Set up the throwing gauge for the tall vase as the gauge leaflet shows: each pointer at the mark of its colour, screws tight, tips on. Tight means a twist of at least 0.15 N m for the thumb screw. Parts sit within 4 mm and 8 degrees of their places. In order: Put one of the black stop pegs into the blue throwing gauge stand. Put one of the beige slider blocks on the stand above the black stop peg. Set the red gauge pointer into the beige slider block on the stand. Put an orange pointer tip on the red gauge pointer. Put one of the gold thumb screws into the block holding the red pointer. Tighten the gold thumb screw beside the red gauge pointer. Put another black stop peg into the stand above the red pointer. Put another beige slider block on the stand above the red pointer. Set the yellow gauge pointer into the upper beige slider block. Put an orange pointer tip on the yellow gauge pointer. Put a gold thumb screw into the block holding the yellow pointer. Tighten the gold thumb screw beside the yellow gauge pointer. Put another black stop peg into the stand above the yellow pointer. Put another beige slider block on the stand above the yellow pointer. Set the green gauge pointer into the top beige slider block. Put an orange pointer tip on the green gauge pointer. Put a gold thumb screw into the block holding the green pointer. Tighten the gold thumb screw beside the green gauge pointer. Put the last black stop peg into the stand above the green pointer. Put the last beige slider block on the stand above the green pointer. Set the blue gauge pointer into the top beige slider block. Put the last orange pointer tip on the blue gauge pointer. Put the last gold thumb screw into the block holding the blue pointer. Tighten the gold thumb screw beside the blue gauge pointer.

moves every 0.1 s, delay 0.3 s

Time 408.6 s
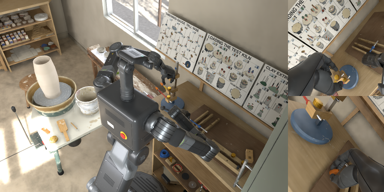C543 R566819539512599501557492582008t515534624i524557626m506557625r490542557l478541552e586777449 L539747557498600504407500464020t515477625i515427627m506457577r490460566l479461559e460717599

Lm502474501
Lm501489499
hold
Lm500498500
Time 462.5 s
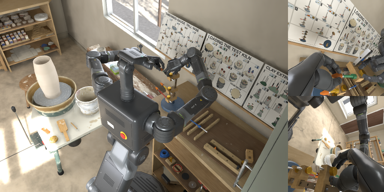C543 R546749581486589543405499470024t515528624i524566625m507569625r490540565l479539558e584724496 L531756605548534419414500449008t515464625i524443625m506441626r490457556l478458551e419731596

R500499498500506500500t500505498i499497499m500497499r500500497l500500498e505497495
R499499498500518500500
R498498497500532500500t501503499r500500497l501500497
R497498497501540500500r500500497
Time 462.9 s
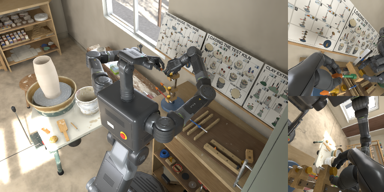C543 R547749581486589543405500468022t515530624i524566625m506568625r490541566l479539560e582724498 L531756605548534419414500449008t515464625i524443625m506441626r490457556l478458551e419731596

R497499498501542500500t501504500m500498500l501500497
R497498499501542500500t501505499i500496500r500500497e512477481
R497498500501541500500t501507498i500495499m500498499l500500498
R498499500501541501500m500498499r500500497l500501498
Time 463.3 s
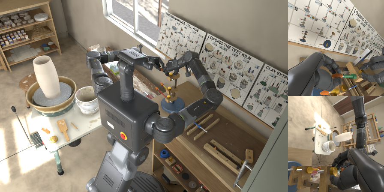C543 R546749581503589545400501505021t515531624i524566625m507567624r490540562l479539557e590723489 L531756605548534419414500449008t515464625i524443625m506441626r490457556l478458551e419731596

R498499500500541501500t501508498i499494498m500497499l500501498
R498499500500541500500r499501498
R498499501500543500500l500501499
R499499501501543500500t501509498i499494499l500501499
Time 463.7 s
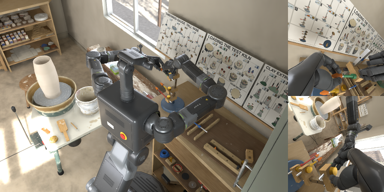C543 R546749581530589534424500565019t515531624i524565625m507566624r491540559l479540553e592713484 L531756605548534419414500449008t515464625i524443625m506441626r490457556l478458551e419731596

R500499501501543500500r500501499l500501499
R500498501501534500500l500501499
R500499500500522499500m499497499
R501499499500508499500t501504499i499497500m500499500
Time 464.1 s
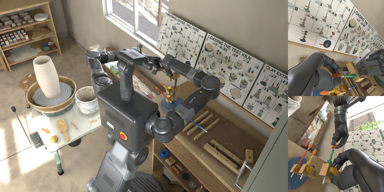C543 R546749581544589512473500596019t515531624i524565625m507565624r490541557l478541552e585703491 L531756605548534419414500449008t515464625i524443625m506441626r490457556l478458551e419731596

R501499497500498500500t500501500i500501500m501500500l500499501e500497499
R502499496500483500500t500499500m501501500e513502489
R502500496500465500500t500499500i500502500m500502500e527511477
R502500495500455500500t500498500i500502500m500503500e531517472
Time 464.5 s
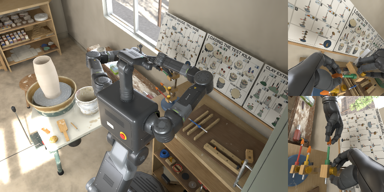C543 R546748581546589500499500600020t515531624i524565626m506565624r490542557l478542551e578700497 L531756605548534419414500449008t515464625i524443625m506441626r490457556l478458551e419731596

R502499495500454501500t500498500i500502500e526518475
R501499496500455501500m499500500e520517480
R501498497501458501500m500499500
R501498497501459501500
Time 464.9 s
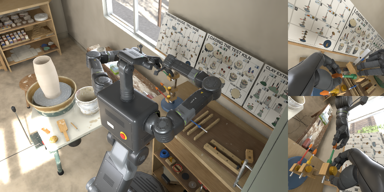C543 R546749581541589520454501589024t515529624i525569626m507568625r490542557l478541552e586703489 L531756605548534419414500449008t515464625i524443625m506441626r490457556l478458551e419731596

R502499497500458501500i500499499e503528503
R503499498500456501500i500497499
R503498499500454501500t500498500r500499502l501500501
R503498499500452501500
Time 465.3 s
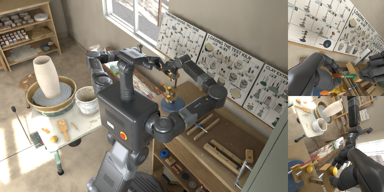C543 R546749580523589539412501548026t515528624i525570626m507567625r490542557l478541552e593712483 L531756605548534419414500449008t515464625i524443625m506441626r490457556l478458551e419731596

R502498499501456501500t500504500i499497500m499497500r500499509l501498507e473505534
R501499499501470500500i499496501m499501501
R500499499500486499500t500505500i499496500
R500499498500495499500t500502500
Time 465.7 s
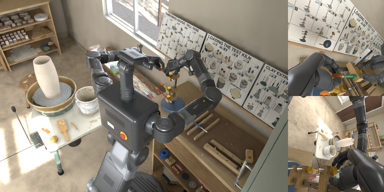C543 R547749581493589545401500486027t515526624i525568625m507567625r490541559l479540553e588722491 L531756605548534419414500449008t515464625i524443625m506441626r490457556l478458551e419731596

R500499498500500500500t500503499m500497499
R500499498500504500500t501508497i500497499m500495498r500500497l500501498
R500499498500511500500t501512496i499495498m500494498l501500497
R499499498500525499500t501511497r500500497l501500497
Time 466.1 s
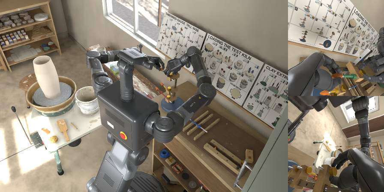C543 R546748581484589543406500466022t515530625i524565625m506568626r490540566l479539559e583721498 L531756605548534419414500449008t515464625i524443625m506441626r490457556l478458551e419731596

R498499497500537499500t501508498i499496499r500500497l501501497e523494473
R497498497501542500500t501506499m500498500r500500497l501500497
R497498498501542501500t501507498i499495499m500497499r500500497l500500498
R497498499501540501500t501509498i499494499m500496499r500500497l500500498e507468483
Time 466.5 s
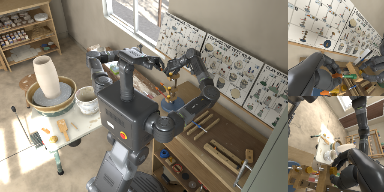C543 R546749581496589545401501490019t515532624i524566625m506565624r490540563l479539556e586722494 L531756605548534419414500449008t515464625i524443625m506441626r490457556l478458551e419731596

R497499500501540500500l500501498
R498499500501539500500r500501498
R498499500500539500500t500506498i500496499m500498499l500501499e489480508
R498499500500541500500r500501499
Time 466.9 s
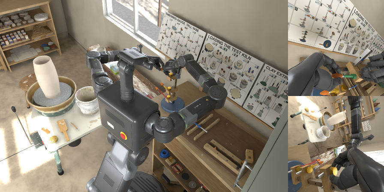C543 R546749581519589541409500540019t515531624i523566625m506565624r490540559l479539554e593713484 L531756605548534419414500449008t515464625i524443625m506441626r490457556l478458551e419731596

R499499501500542500500r499501499l500501499
R499498501501543500500t501508498
R500498501501542500500i499495499r500501499l500501499
R500499500501531500500r500501499
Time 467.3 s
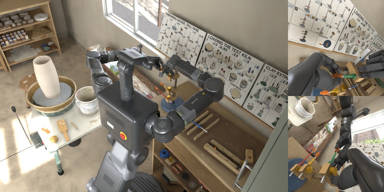C543 R546749581540589522450501587019t515531624i524565625m506565624r490541557l479541552e588702486 L531756605548534419414500449008t515464625i524443625m506441626r490457556l478458551e419731596

R500499499500517500500
Rt501509498
R501499498500502500500
hold
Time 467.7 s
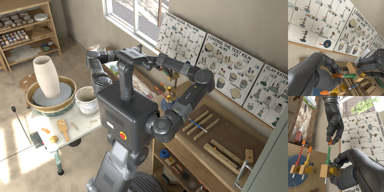C543 R546749581545589501497500600019t515531624i524565625m506565624r490542556l478542551e578697495 L531756605548534419414500449008t515464625i524443625m506441626r490457556l478458551e419731596

Rt501510497m500496499
hold
R501499499500498499500t500505498i499497499m500498499
R501499498500496499500t500501500i500499500m500500499 L501499498
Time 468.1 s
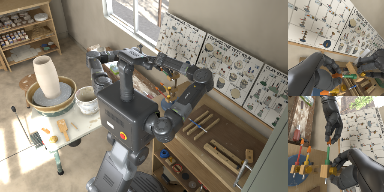C543 R546748581545589500501500600019t515531624i524565625m506565624r490543556l478542551e576696497 L531756605548534419414500449008t515464625i524443625m506441626r490457556l478458551e419731596

R501499497500486500500t500499500i500501500m500501500
R501499496500469501500t500499500i500502500m500502500e525509479
R502499495500457501500t500498500i500503500m500503500e531515473
R502499495500455500500t500498500i500503500m500503500e528516474
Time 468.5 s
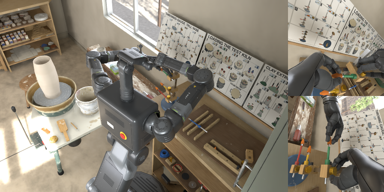C543 R546748581546589502496500600020t515530624i524566625m506565624r490543556l478542551e577696496 L531756605548534419414500449008t515464625i524443625m506441626r490457556l478458551e419731596

R502499495500457500500m500501500e521516480
R501498497500459501500t500498500m500499500e516521487 Lt501490497i498504498
R501499498501460501500t500497500i500499500m500500501r500498503l500499501 Lt501489497i498505498m500506498
R502499498501459501500r500497503l501498505e507546504 Lt500491497i499504498m500505498
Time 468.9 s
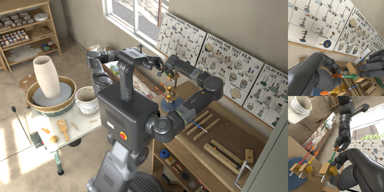C543 R546749580538589525443501582026t515528624i524569625m506568624r490543556l478542551e587701487 L531756605548534419414500449008t515464625i524443625m506441626r490457556l478458551e419731596

R504499497500457501500r500499506l500499504
R504499498500455501500m500501500r500500504l501498504
R503498499500452500500r500500503l501498503 Li499503499
R502499499500453500500t500503500i500497500m500497500r500500504l501499504
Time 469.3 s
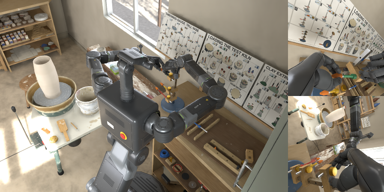C543 R546749581518589542408501539028t515525624i524569625m506568625r490540559l479540554e593713484 L531756605548534419414500449008t515464625i523443625m506441626r490457556l478458551e419731596

R500499499500466500500t500505500i500495500m500496500
R499499498500482500500i500495500m500495500l500501502
Rt500504500i500499500m500495500r500500501
R501499498t500499500m500495500
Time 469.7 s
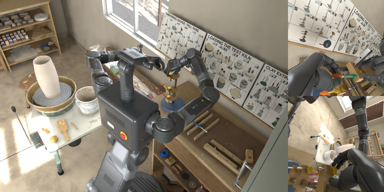C543 R547748581489589544403500476026t515526624i524567625m506567625r490540564l479538558e586723494 L531756605548534419414500449008t515464625i523442625m506441626r490457556l478458551e419731596

R501499498500502499500t500501500i499498500m500500499
R500499498500507500500t500506498i499495499m500498498r500500499l500500499e505497496
R499499498500521500500t500507498m500498499r500500497l500500497
R498499498500535500500t501508498m500497499
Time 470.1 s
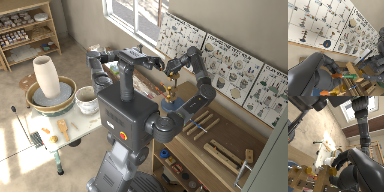C543 R546748581485589543406500467021t515528625i524565626m506563626r490540566l479539560e582723498 L531756605548534419414500449008t515464625i523442625m506441626r490457556l478458551e419731596

R498499497500541500500i499495499m500496499r500500497l501500497e522492472
R498498498501543500500t501508498i499494498r500500497
R497499499501542500500t501509498m499495498r500500497l501501498
R497499499501541500500t501510497i499493498r500500497l500501498
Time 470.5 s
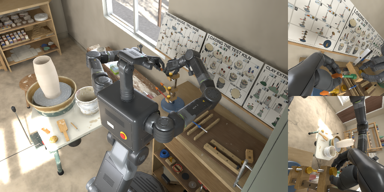C543 R546749581497589545400500493019t515530624i524564626m507564625r490540563l479539557e588723492 L531756605548534419414500449008t515464625i523442625m506441626r490457556l478458551e419731596

R498499499501541500500l500500498e495462497
R498498500501542500500r500501497l500500498
R498498500500542500500
R499499500500542500500
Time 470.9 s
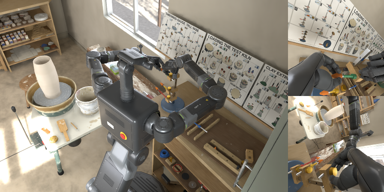C543 R546749581526589537417501556018t515530624i524564625m506563625r490540560l479540554e593714484 L531756605548534419414500449008t515464625i523442625m506441626r490457556l478458551e419731596

R499499501501543500500r499501499l500501499
R499498501501542499500
R500498500501532499500
R500498499500518499500t501508498i499494499m500496499r500501499l500501499e481491514
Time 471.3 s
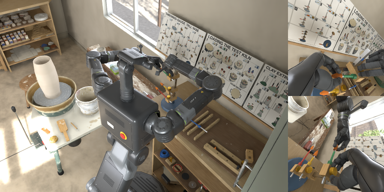C543 R546749581541590517462500592018t515531624i524564625m506563625r490541557l479540552e586701488 L531756605548534419414500449008t515465625i523442625m506441626r490457556l478458551e419731596

R501499498500506499500t501503499i500498499m500498499
R501499497500496500500t500499500i500501500m500501500r500499500l500499500
R501499496500479500500i500501500r500499501l500499501
R501499495500462500500t499498500i500502500m500502500
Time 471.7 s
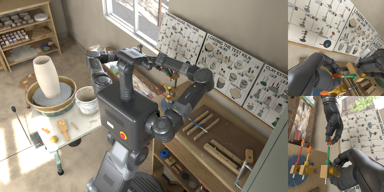C543 R546749581545589501498500600018t515530624i524564626m506563625r490542557l478541552e577696496 L531756605548534419414500449008t515465625i523442625m506441626r490457556l478458551e419731596

R502499495500455500500t500498500i500502500m500502500
R502499495500456500500t500497500i500502500m500503500e524514476
R501499496500458501500t500498500e518515482 Lm500506497
R501498497500459501500 Lt501489497i499504499
